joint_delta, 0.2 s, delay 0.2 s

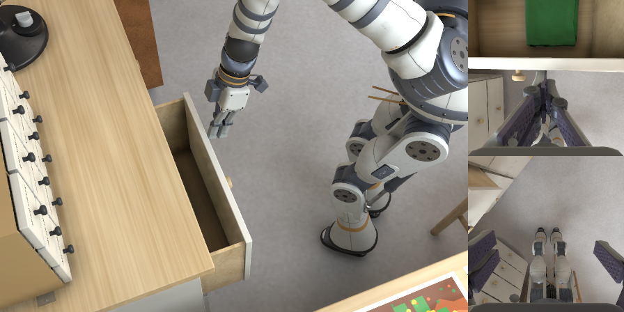R joints 120 3 81 72 113 90 -113, 405 29 962, 0 0 -100, 0 -100 0, 120. L joints 136 1 1 115 -74 -21 116, 365 292 763, 12 31 -94, 72 -68 -13, 0. Torso joints 442. Camera 65 875 1739, 21 -47 -86, -91 -41 0

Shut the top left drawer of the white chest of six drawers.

R501499500499500501500500 L467531454415459508483500
